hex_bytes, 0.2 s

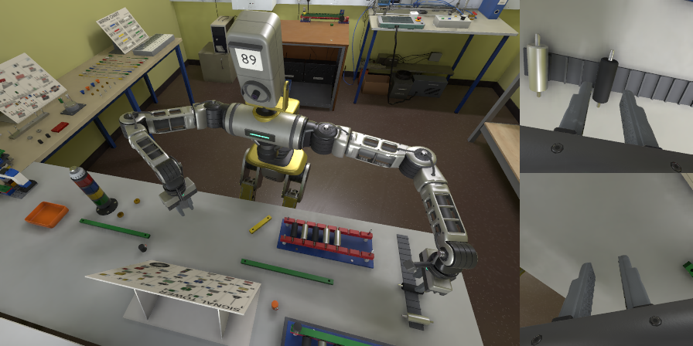R -296 737 492, 0 100 0, -72 0 -70, 28. L 469 812 252, -1 100 1, 26 0 97, 33. Base. Camera 1665, -3 74 67, 100 4 0

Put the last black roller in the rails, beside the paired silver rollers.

800800800800800800BF37E57F780880C8127EAB3F800800800
